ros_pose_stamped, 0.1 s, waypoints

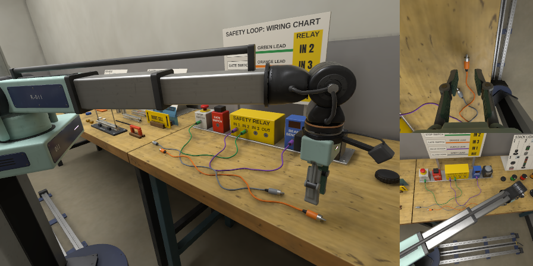R 782 -463 71, 0 0 -100, -84 -55 0, 32. Base. Camera 487 -793 381, 17 92 -37, 97 -22 -10
pose: {position: {x: 0.7817, y: -0.4630, z: 0.0712}, orientation: {x: -0.880, y: 0.474, z: 0.000, w: 0.002}}
gripper: {position: 0.0323}
base: {forward: 0.0000, left: 0.0000, turn_left: 0.000}

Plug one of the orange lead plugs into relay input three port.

pose: {position: {x: 0.7805, y: -0.4611, z: 0.0374}, orientation: {x: -0.881, y: 0.474, z: 0.000, w: 0.002}}
